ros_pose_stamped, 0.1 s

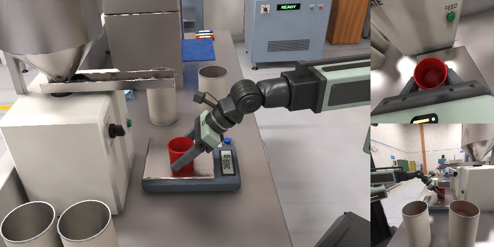R 497 589 82, 50 50 -71, 70 -71 0, 65. Camera -76 1079 690, 61 -56 -55, -70 -71 -5
pose: {position: {x: 0.4970, y: 0.5894, z: 0.0820}, orientation: {x: -0.855, y: -0.352, z: -0.353, w: 0.145}}
gripper: {position: 0.0653}

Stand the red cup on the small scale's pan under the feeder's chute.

pose: {position: {x: 0.4971, y: 0.5896, z: 0.0810}, orientation: {x: -0.855, y: -0.351, z: -0.352, w: 0.146}}
gripper: {position: 0.1053}
